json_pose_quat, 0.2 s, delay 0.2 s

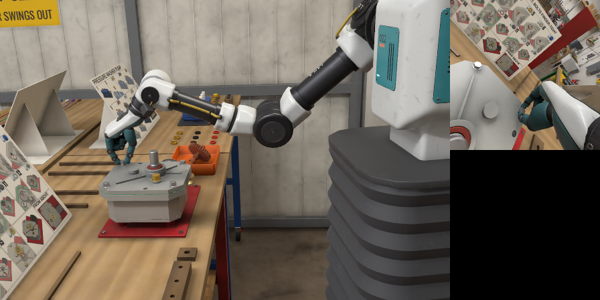R 617 -382 1018, 0 -12 -99, 100 -1 0, 0, tips 15 37 124, 16 60 125, 7 44 68, -10 40 60, -21 40 54. Base. Camera 444 833 1442, -8 -94 -32, -99 10 -4
{"arm": {"position": [0.617, -0.382, 1.018], "rotation": [0.044, 0.711, 0.701, -0.041], "gripper": 0.000, "thumb": [0.015, 0.037, 0.124], "index": [0.016, 0.060, 0.125], "middle": [0.007, 0.044, 0.068], "ring": [-0.010, 0.040, 0.060], "little": [-0.021, 0.040, 0.054]}, "base": [0.000, 0.000, 0.000]}

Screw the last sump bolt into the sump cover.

{"arm": {"position": [0.617, -0.384, 1.018], "rotation": [-0.032, 0.935, 0.339, 0.102], "thumb": [0.017, 0.053, 0.118], "index": [0.019, 0.044, 0.119], "middle": [0.007, 0.044, 0.064], "ring": [-0.010, 0.041, 0.057], "little": [-0.021, 0.041, 0.052]}}
